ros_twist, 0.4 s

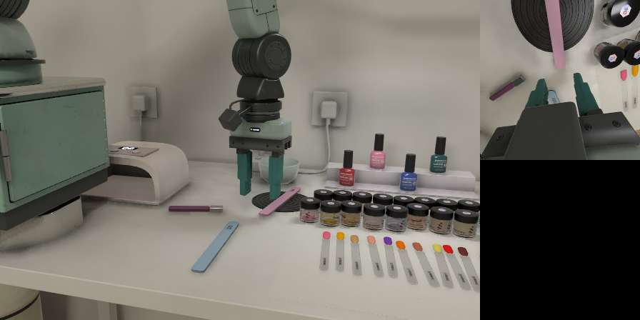R 375 144 54, 1 0 -100, 99 -14 1, 44. Camera 535 -553 282, -26 93 -24, 96 27 0

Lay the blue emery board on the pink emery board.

twist: {linear: {x: -0.055, y: -0.229, z: -0.002}, angular: {x: 0.01, y: -0.01, z: 0.25}}
gripper: {position: 0.044}
